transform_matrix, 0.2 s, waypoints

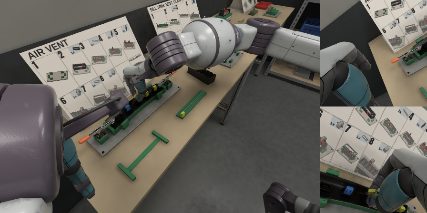R 756 246 83, 8 1 -100, 100 -1 8, 0, tips 22 44 153, 24 71 154, 9 55 79. L 580 531 184, 0 0 -100, -99 -17 0, 83, tips 21 14 152, 22 -126 154, 9 -54 93. Camera 353 483 493, 52 -46 -72, -66 -75 0
right matrix: 0.013 0.997 0.076 0.756 1.000 -0.014 0.014 0.246 0.015 0.076 -0.997 0.083; gripper: 0.000; thumb: 0.022 0.044 0.153; index: 0.024 0.071 0.154; middle: 0.009 0.055 0.079
left matrix: 0.169 -0.986 0.000 0.580 -0.986 -0.169 0.000 0.531 0.000 0.000 -1.000 0.184; gripper: 0.083; thumb: 0.021 0.014 0.152; index: 0.022 -0.126 0.154; middle: 0.009 -0.054 0.093

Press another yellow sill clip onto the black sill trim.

right thumb: 0.024 0.057 0.149; index: 0.027 0.058 0.150
left thumb: 0.021 0.013 0.152; index: 0.021 -0.129 0.153
